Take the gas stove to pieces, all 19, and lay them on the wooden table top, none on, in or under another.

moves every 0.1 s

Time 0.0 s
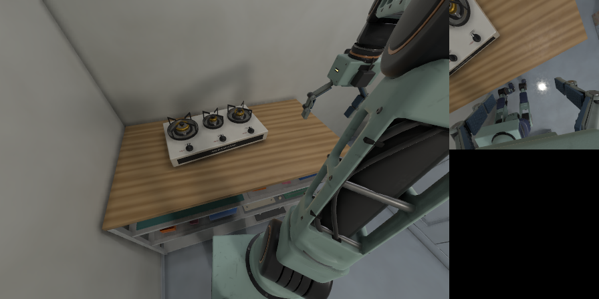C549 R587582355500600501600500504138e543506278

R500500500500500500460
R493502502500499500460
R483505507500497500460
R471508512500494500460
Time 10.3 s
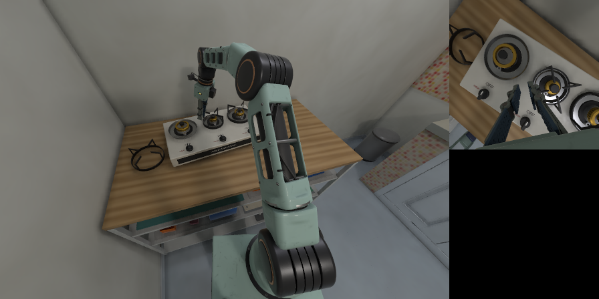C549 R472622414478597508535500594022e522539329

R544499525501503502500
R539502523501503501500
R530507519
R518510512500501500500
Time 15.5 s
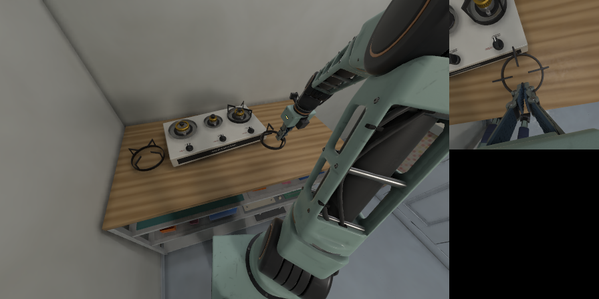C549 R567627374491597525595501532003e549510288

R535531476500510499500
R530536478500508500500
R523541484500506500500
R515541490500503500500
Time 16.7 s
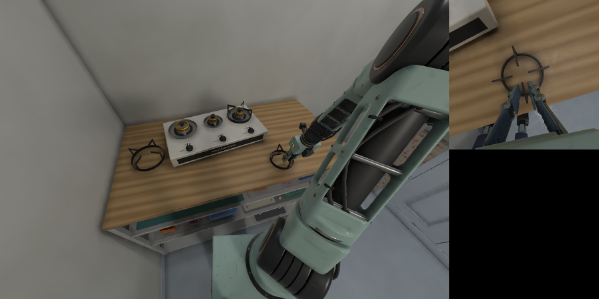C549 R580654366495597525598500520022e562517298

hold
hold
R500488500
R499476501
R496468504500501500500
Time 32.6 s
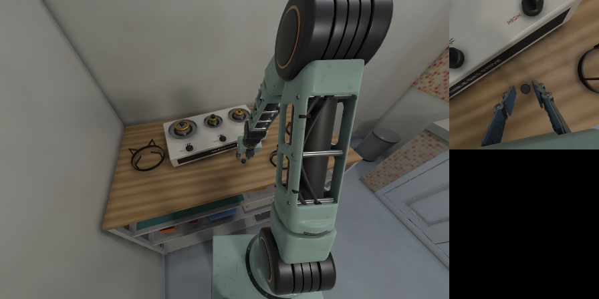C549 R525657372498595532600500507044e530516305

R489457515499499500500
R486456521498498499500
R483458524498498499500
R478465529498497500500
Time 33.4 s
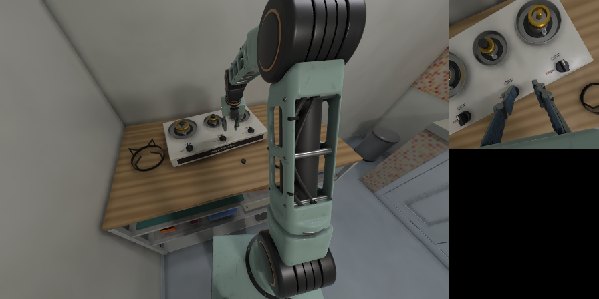C549 R505629399497597524599499517044e524517305

R469491542498495500500
R469493543498495500500
R468494543498495500500
R469496542498496500500
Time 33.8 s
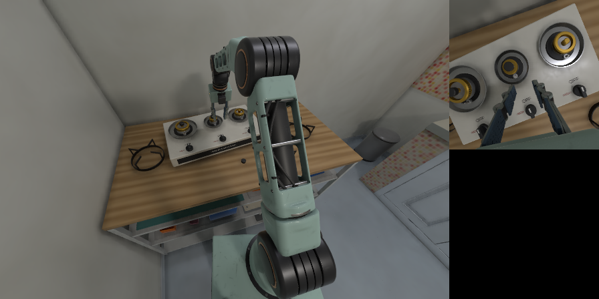C549 R491626417496598518597500524044e518531321

R472497540499496500500
R478498532500497500500
R484499522501498500500
R492499512
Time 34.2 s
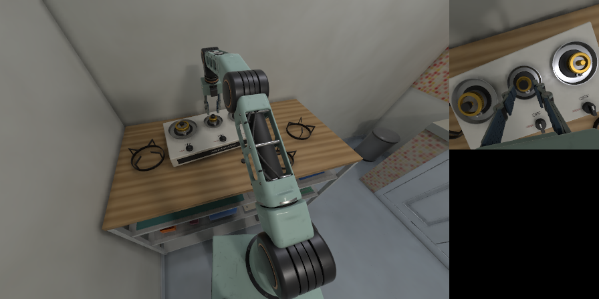C549 R482625429496598517596500527044e513549333

hold
hold
R500499500
hold
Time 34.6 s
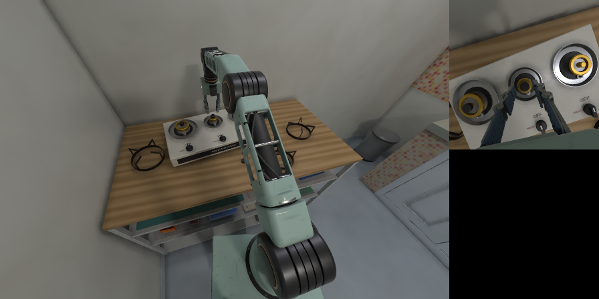C549 R482625430495598518596500527044e512550334

hold
R500508500
R499515500
R499516500
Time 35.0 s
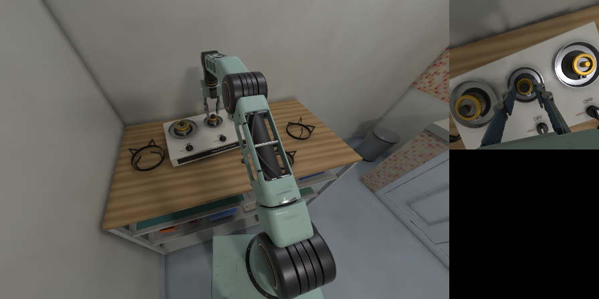C549 R482629430495598518596500527044e512550334

R500512500
R500507500
R500505500
hold
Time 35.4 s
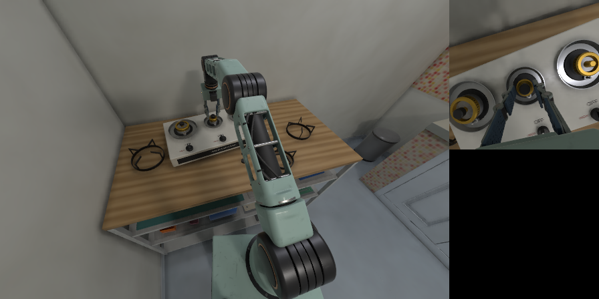C549 R482632430495598518596500527044e512551334

hold
R500500500500500500480
hold
hold
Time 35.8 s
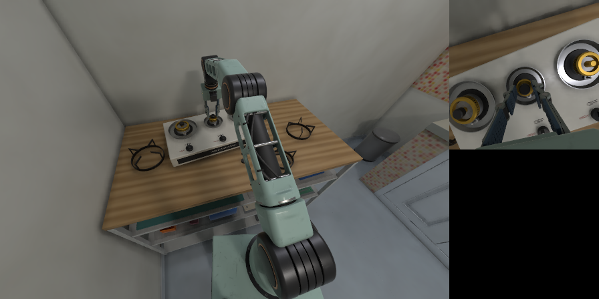C549 R482632430495598518596500527033e512551334

hold
hold
hold
R500499500
R500495500
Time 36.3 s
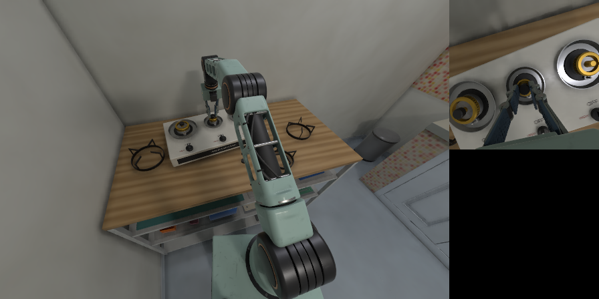C549 R482632430495598518596500527026e512551334

R500490500
R500486500
R500486500
R500491500
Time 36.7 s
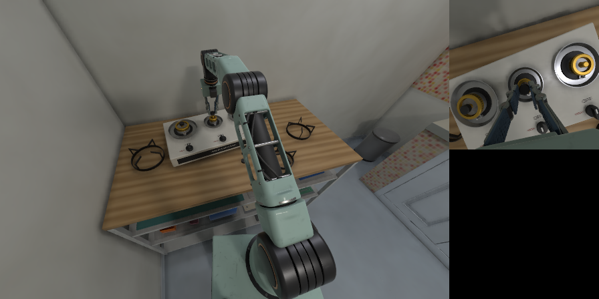C549 R482626430495598518596500527026e512550334

R500497500
hold
hold
R507497490
R516494478500501500500
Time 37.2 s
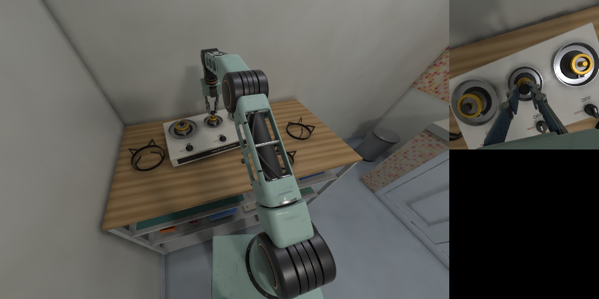C549 R483626428495598517596500527026e513547332

R524490467500502501500
R528490461499503500500
R529491457499503500500
R531493456499503500500
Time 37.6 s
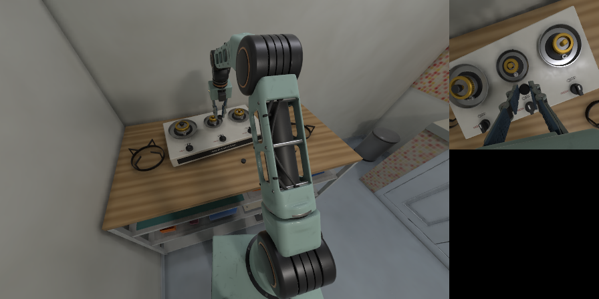C549 R495622412495598518597500524026e520528318

R532496454499503500500
R531500455499503500500
R529507458499503500500
R525516464498503499500
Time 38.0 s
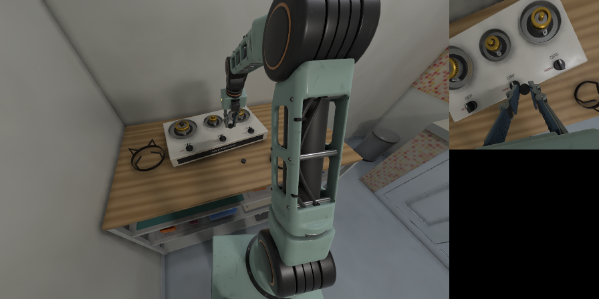C549 R508622393496598519598501519026e527515302

R519530473498502499500
R514540481
R510549487
R506552492
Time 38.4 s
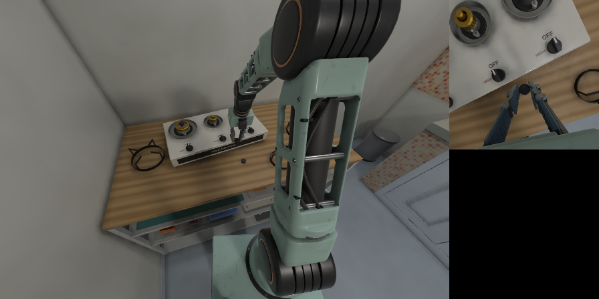C549 R515639383497598518598500518026e528515303

R503552495
R502548497500501500500
R501537498
R500527499
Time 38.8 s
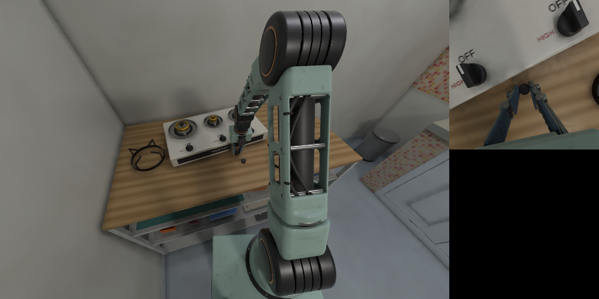C549 R516660382497598517599500517026e527523314

R499516500
R499509500500500500518
R500503500
R500500500
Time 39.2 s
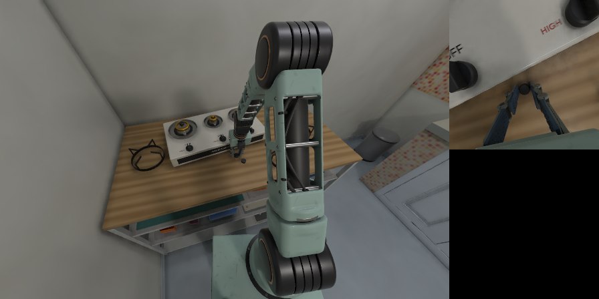C549 R516664382497598518599500517036e527525317

R500499500
hold
hold
hold
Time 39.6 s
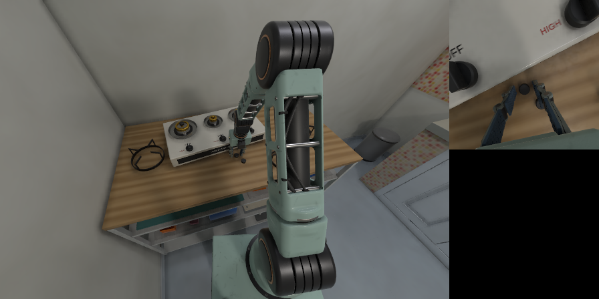C549 R516664382497598517599500517044e527525316

R500489500
R500476500
R499463500
R498455501
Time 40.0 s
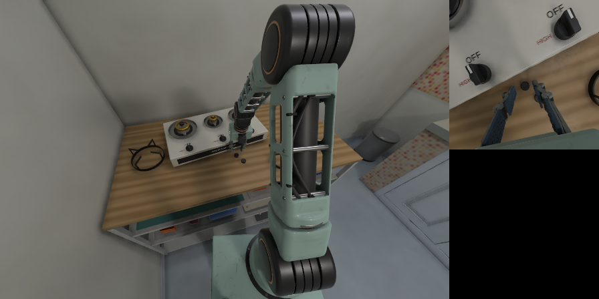C549 R516652382497598518599500517044e527520310

R497451502500499500500
R495450502
R491452504
R486457506500499500500
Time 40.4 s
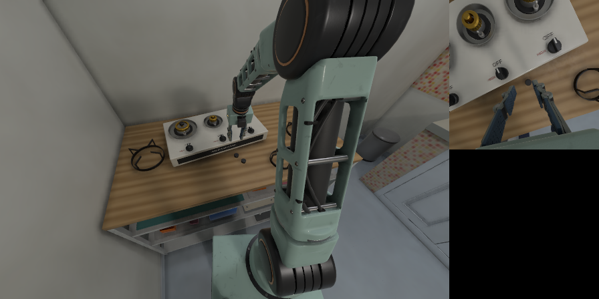C549 R513630383497598518598500518044e528513299

R481470508500498500500
R476482510499497500500
R468493514500496500500
R460500517500495500500
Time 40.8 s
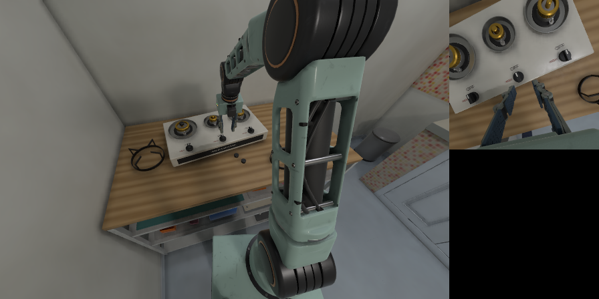C549 R500623388496598518597500523044e525514299

R454502518500493500500
R452502520501493500500
R453502520501493500500
R452502520501493501500
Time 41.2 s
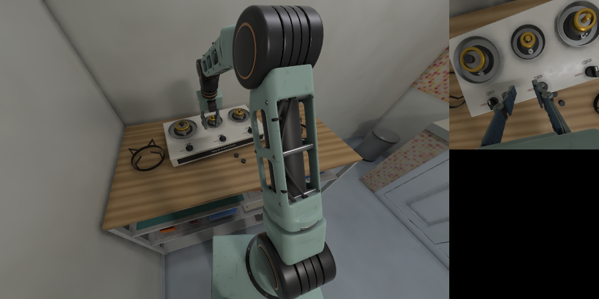C549 R479624397494598517594500533044e517521308

R451502520501493501500
R453502519501493501500
R453502519501493501500
R453502520501493500500
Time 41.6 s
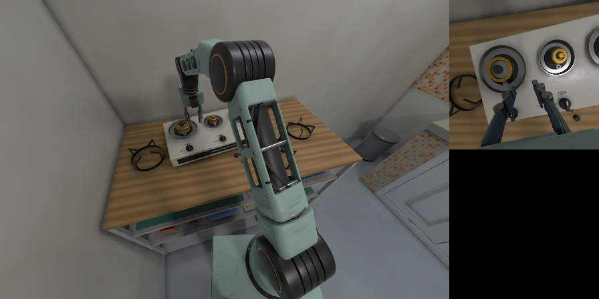C549 R458624405492598516590500543044e507531318

R453501519501493500500
R458502517502495501500
R468501514502496501500
R477500510
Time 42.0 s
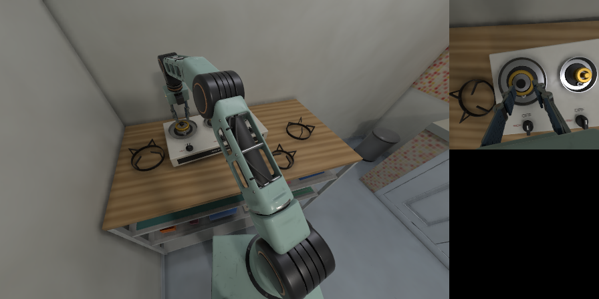C549 R442625411491598517587500550044e497546326

R487500506
hold
hold
hold
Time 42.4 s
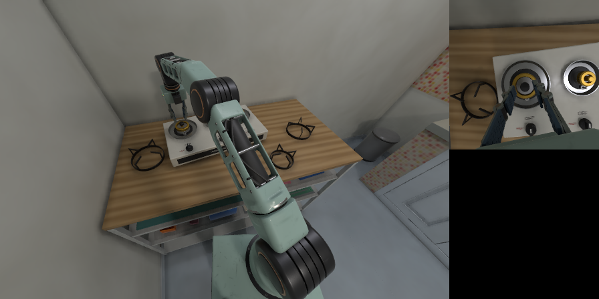C549 R440625412490598517587500550044e495550327

R500507500
R500514499
R500515500500499500500
R500511500
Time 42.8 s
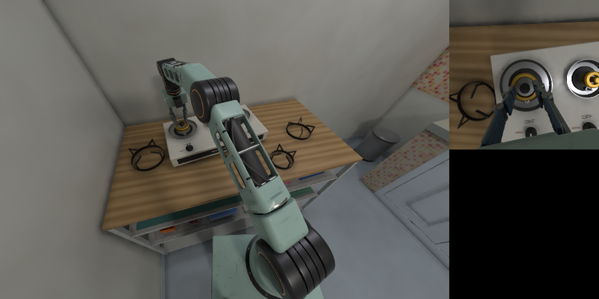C549 R440630412490598517586500551044e495551327

R501507500
R501505500
R500502500
hold
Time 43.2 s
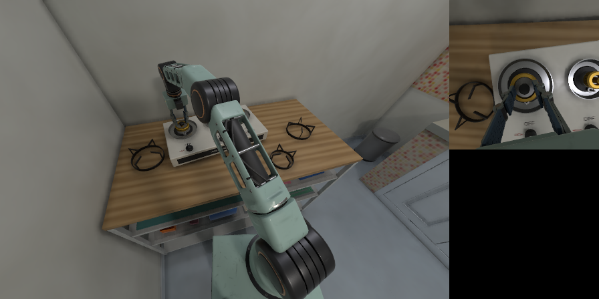C549 R440632412490598517586500551044e495551327

R500500500500500500480
R500500500
hold
hold
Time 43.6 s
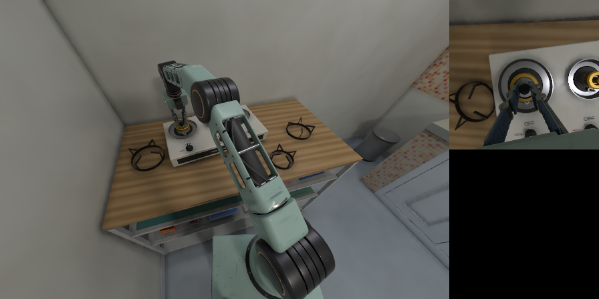C549 R440632412490598517586500551026e495551328

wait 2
R500499500
R500495500
R500490500
R500486500
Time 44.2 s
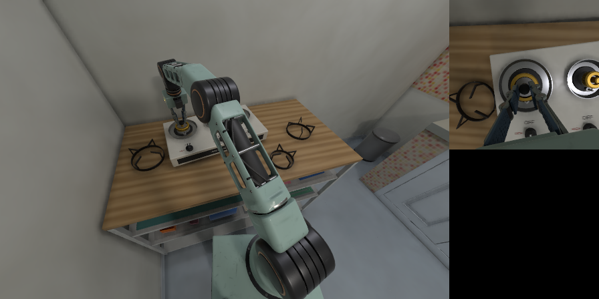C549 R440630412490598517586500551026e495550327

R500486499
R500491500
R500497500
hold
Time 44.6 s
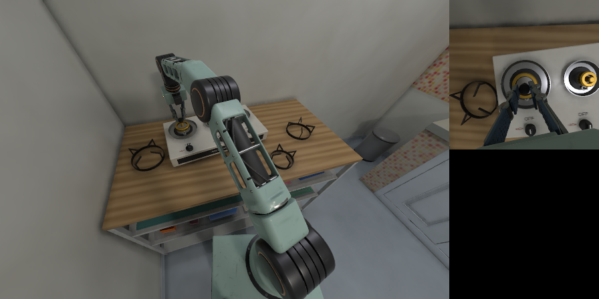C549 R440626412490598517586500551026e495550327

hold
R504493492
R509486483
R515485470
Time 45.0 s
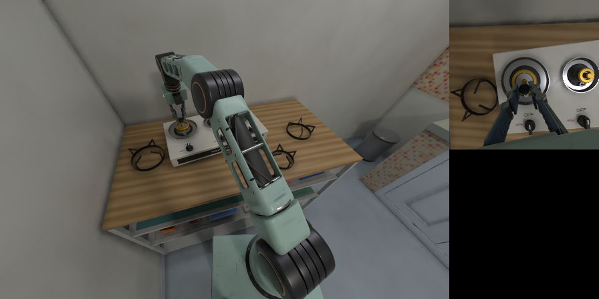C549 R442623408490598517586500551026e497543324

R520491460
R523495454
R524497451499499500500
R524501450
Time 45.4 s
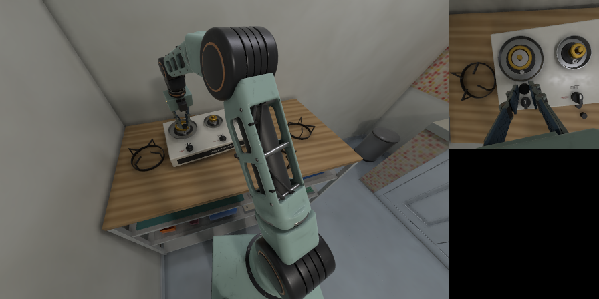C549 R451620389489598518586500551026e507524309

R524505452
R523512453
R520519457
R516530466
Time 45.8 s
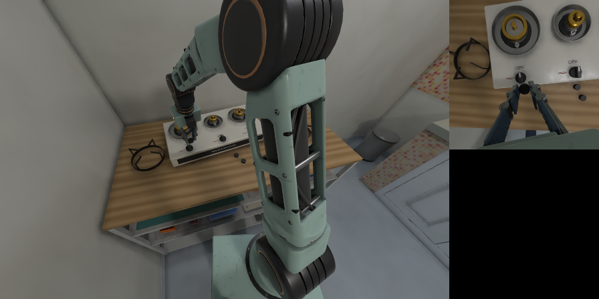C549 R461625369489598518586500551026e514514295

R512539476499499500500
R507547485
R504551491
R503551494
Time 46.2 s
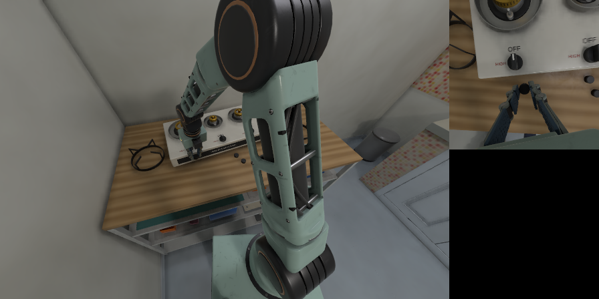C549 R465645361489598517585500552026e511516299

R502546497
R501535499
R500525499
R500516499
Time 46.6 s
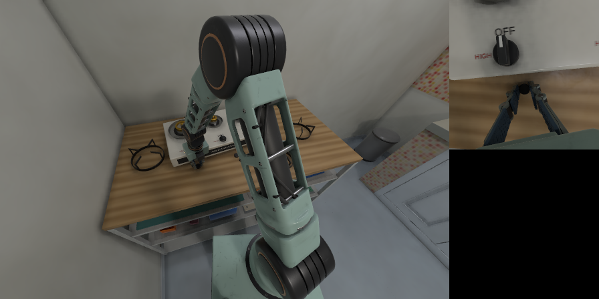C549 R465662360489598517585500552026e506523307

R500509500500500500518
hold
R500499501
hold
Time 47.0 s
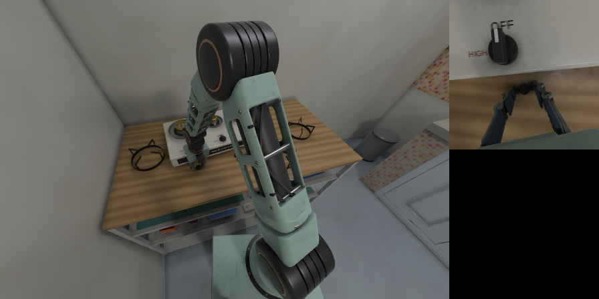C549 R465664361489598517585500552044e505524308

R500499500
hold
hold
R500488500
R500475500
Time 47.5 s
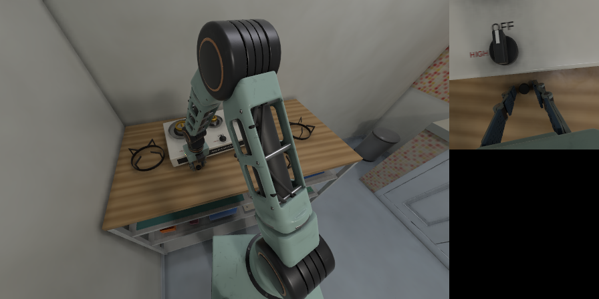C549 R465662360489598517585500552044e506523306

R500464500
R499456501
R499450502
R499449503500500499540
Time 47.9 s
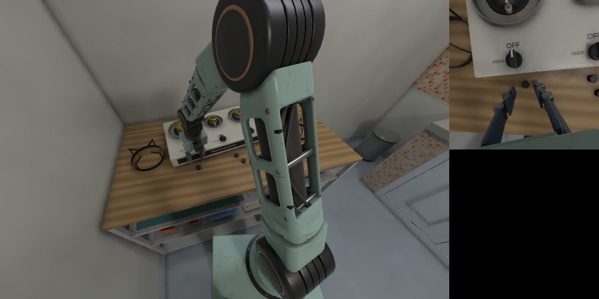C549 R465643361489598517585500552044e512515297

R497450505500500500540
R496450508499500500540
R495453513499500500540
R491457518500500500540
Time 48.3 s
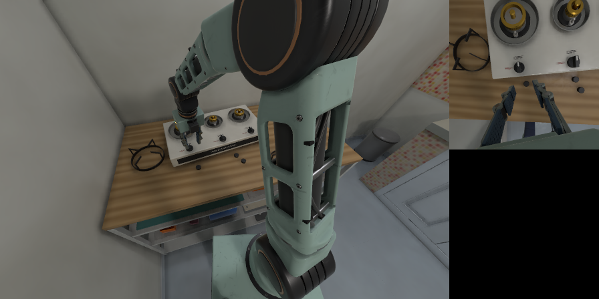C549 R463621365489598517585501552050e517511290

R487468526500500499540
R483479534500501499532
R480492542
R478501546
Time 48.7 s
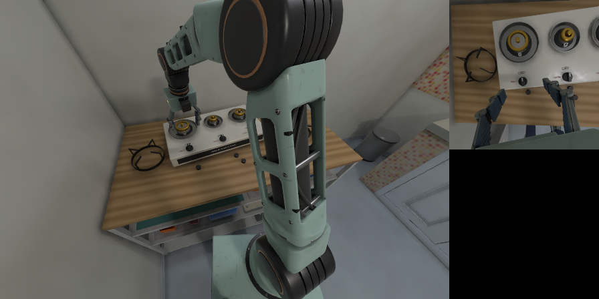C549 R456610379490598517586500552094e512516298

R477509547
R477513546501501501500
R478517545
R479521543
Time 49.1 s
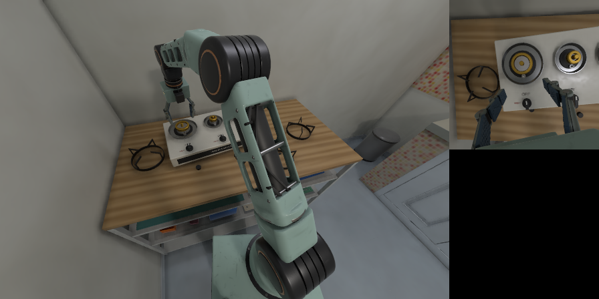C549 R447615399490598516586500551094e503531316

R482527537
R485530530
R490528519
R495523509
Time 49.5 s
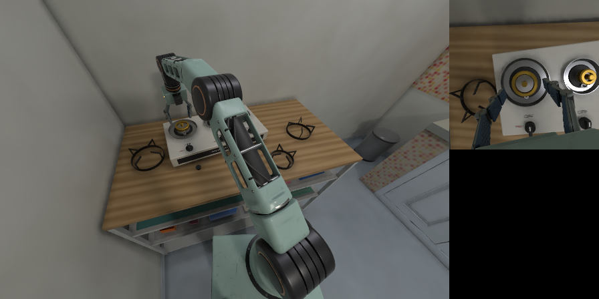C549 R440627411490598516586500551094e496549327

R498512503
hold
R500500500
hold
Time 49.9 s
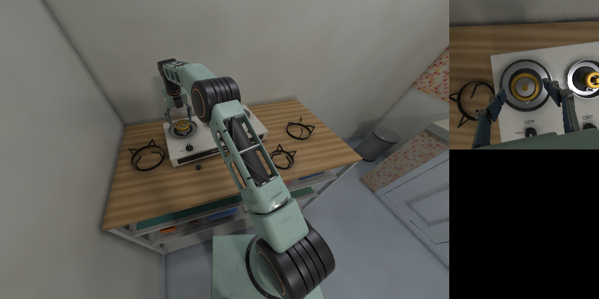C549 R440630412490598517586500551094e495550327

R500501500
R500507500
R500514500
R500515501
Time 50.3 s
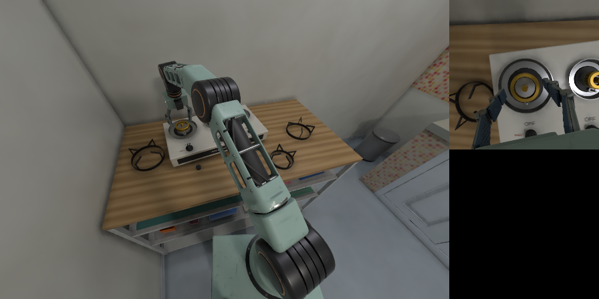C549 R440633412489598517586500551094e495551328

R500511500
R500507500
R500505500
hold
